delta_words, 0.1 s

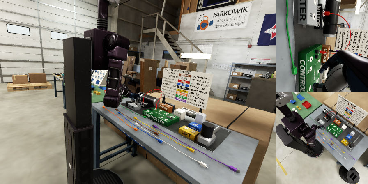R 41 352 1012, 64 65 -40, 52 0 85, 14, tips 12 21 104, 13 59 105, 6 36 62, -8 34 55, -18 33 50. Base. Camera 463, 2 24 97, 100 -8 0

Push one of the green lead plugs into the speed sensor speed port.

R right 9 down 10 near 4 tipaway 0 open 10t501488501i500511500m500500500l500500500 B500500500
